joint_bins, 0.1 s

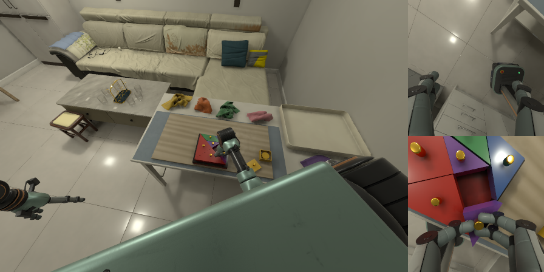R joints 0 1 94 -5 -90 85, 434 -266 874, 7 -10 -99, 8 -99 11, 0, tips 0 -10 128, 12 11 131, -12 4 129. L joints -15 72 105 69 -80 104, 380 492 1029, 0 0 -100, 0 -100 0, 126, tips 0 75 145, 12 -74 147, -12 -74 147. Torso joints 885. Base. Head -20 56. Camera 119 -22 1635, 53 -19 -83, -34 -94 0

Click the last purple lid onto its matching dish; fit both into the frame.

129 128 124 128 131 128 0 128 128 128 128 128 128 128 128 128 128 128 128 128 128 128 255 128 128 128 128 128 128 128 128 128 128 128 128 128 128 128
